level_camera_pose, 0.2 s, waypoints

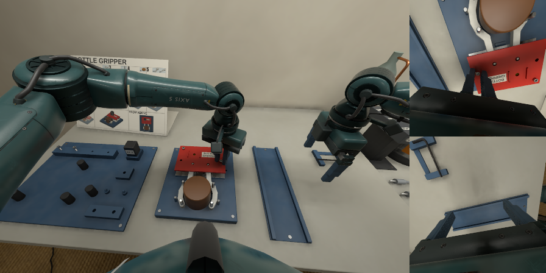R 311 342 287, 0 100 0, -9 0 -100, 110. L 51 387 325, 0 100 0, -86 0 50, 15. Base. Head 0 42. Camera 1279, 0 67 74, 100 0 0
R578585322500600500491500400110 L513597331500600500414500550015 B500500500 E500500

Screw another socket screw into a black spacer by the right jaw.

R578586322 L513597331500600500400500500015 E499500
